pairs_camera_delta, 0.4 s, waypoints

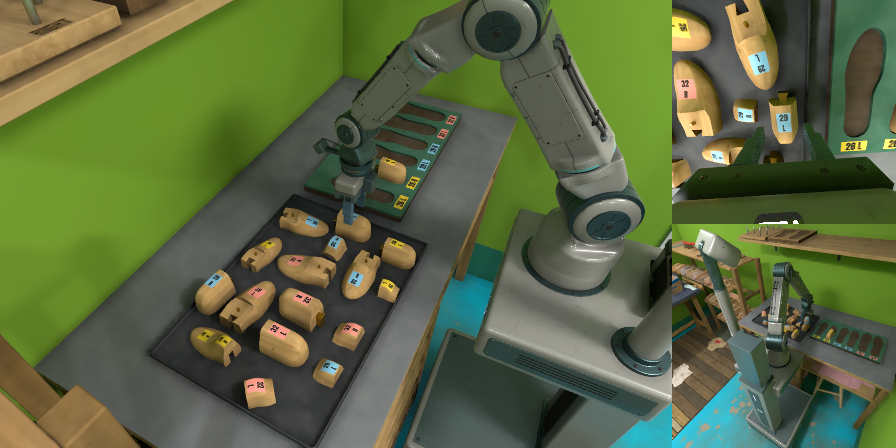R 42 -31 1051, 0 71 71, 44 -64 63, 55. Base. Camera 802, 0 -71 -71

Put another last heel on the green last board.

position x=-2 y=+40 z=+42 | base forward=+0 left=+0 turn_left=+0.0
